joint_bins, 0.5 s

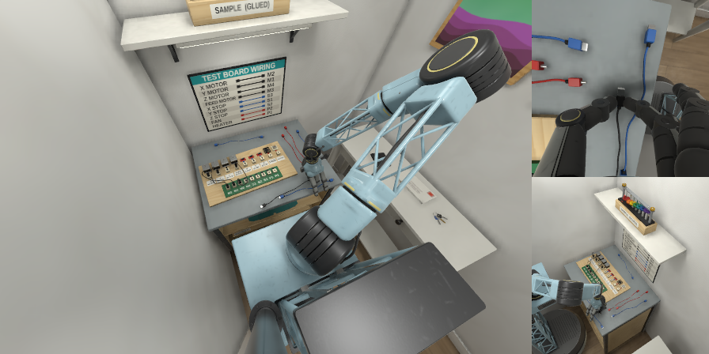R joints 71 51 45 137 88 -44 48, 410 -264 38, -6 -17 -98, -99 -6 8, 8, tips 0 -17 175, 30 95 176, 0 14 178, -30 95 176. Torso joints 613. Base. Camera 4 176 901, 50 -20 -84, -37 -93 0

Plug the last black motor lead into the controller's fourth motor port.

128 132 125 127 124 130 129 0 128 128 128 128 128 128 128 128 128 128 128 128 128 128 128 128
